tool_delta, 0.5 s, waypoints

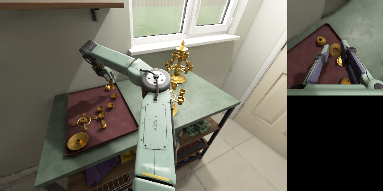R -214 389 667, 11 88 47, 97 0 -22, 29. Base. Camera 521, 0 62 79, 100 0 0

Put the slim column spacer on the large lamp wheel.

R527664392504502495491 B500500500
